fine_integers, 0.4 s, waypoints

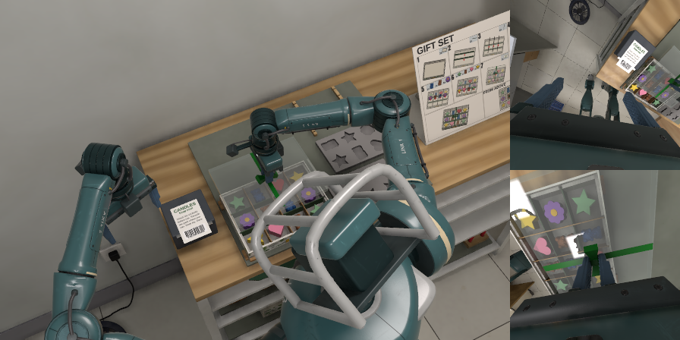R 473 -218 961, -1 2 -100, 94 -34 -2, 15. L 477 158 1189, 0 0 -100, 0 -100 0, 110. Base. Camera -156 323 2147, 46 -36 -81, -69 -72 -7
47297,-21797,96115,-25494,-17933,-86,1518,47731,15818,118883,31404,30,-5,11000,0,0,0

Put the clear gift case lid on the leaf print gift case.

41746,-19680,94892,-25412,-17864,2,723,47728,15828,118890,31407,27,6,11000,-2,-3,0
